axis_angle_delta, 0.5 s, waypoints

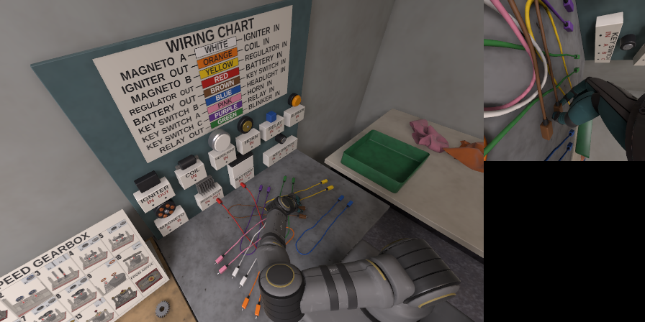R 419 -132 14, -40 -47 -79, 76 -65 0, 8, tips 13 25 104, 13 55 105, 5 37 62. Base. Camera 124 338 800, 60 -41 -69, -63 -77 -8

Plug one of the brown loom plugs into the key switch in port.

position: 0.0 0.0 -0.2; rotation: 0.59 -0.58 0.57 0.1; gripper: 0.3; thumb: 0.0 0.4 0.0; index: -0.1 -0.3 0.0; middle: 0.0 0.0 0.0
base: 0.0 0.0 0.0
